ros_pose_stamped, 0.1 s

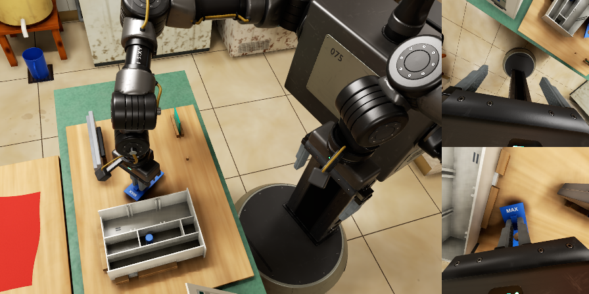R 571 -185 40, 0 0 -100, 35 -94 0, 11. L 357 149 332, 0 0 -100, 0 -100 0, 110. Base. Camera 740 291 909, -39 -43 -81, -82 56 9
right_pose: {position: {x: 0.5706, y: -0.1852, z: 0.0401}, orientation: {x: 0.984, y: 0.176, z: 0.000, w: 0.001}}
right_gripper: {position: 0.0107}
left_pose: {position: {x: 0.3572, y: 0.1490, z: 0.3316}, orientation: {x: 1.000, y: 0.000, z: 0.000, w: 0.000}}
left_gripper: {position: 0.1100}
base: {forward: 0.0000, left: 0.0000, turn_left: 0.000}

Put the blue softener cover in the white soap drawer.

right_pose: {position: {x: 0.5708, y: -0.1852, z: 0.0629}, orientation: {x: 0.985, y: 0.172, z: 0.000, w: 0.001}}
right_gripper: {position: 0.0000}
left_pose: {position: {x: 0.3569, y: 0.1490, z: 0.3317}, orientation: {x: 1.000, y: 0.000, z: 0.000, w: 0.000}}
